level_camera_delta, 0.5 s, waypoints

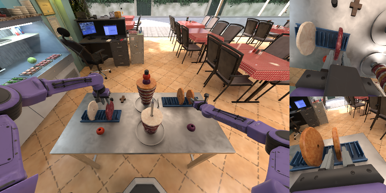R 425 612 578, -1 42 91, 100 0 1, 27. L -281 525 471, 0 100 8, 100 0 1, 29. Base. Head 0 45. Camera 721, 0 70 71, 100 0 0

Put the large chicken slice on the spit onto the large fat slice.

R500506512500500500500 L500500500500500500500 B500500500
